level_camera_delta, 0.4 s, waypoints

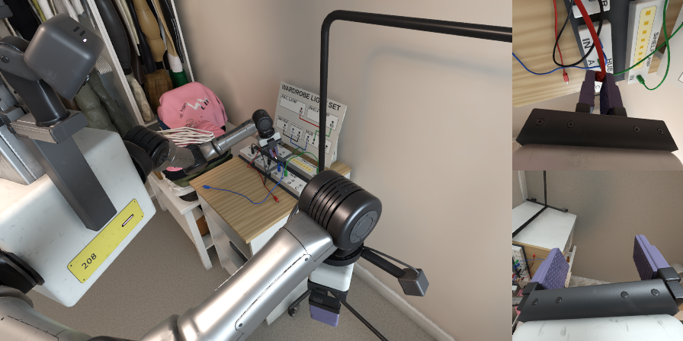R 68 441 245, 0 100 0, -40 0 -92, 94. L -13 766 1068, 19 98 6, 93 -20 30, 12. Base. Camera 937, -7 63 78, 99 12 0

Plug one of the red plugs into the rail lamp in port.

R500500500 L528506602543522519488 B500500500
